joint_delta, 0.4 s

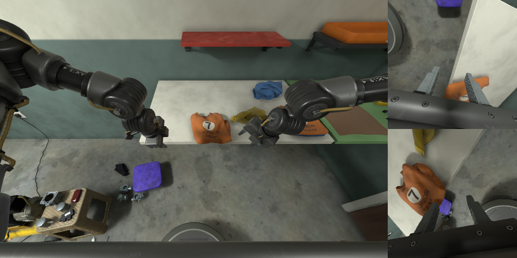R joints 110 41 -121 131 -56 -23 36, 490 -230 921, 40 16 -90, -60 -71 -39, 57. L joints 108 22 -118 126 -58 -20 98, 491 126 914, 35 -15 -92, 93 0 36, 53. Torso joints 701. Base. Head 0 49. Camera 129 -1 1394, 66 0 -75, 0 -100 0

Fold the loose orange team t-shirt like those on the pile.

R466528495519554429630500 L485448488516501409553504 T499 B500500500
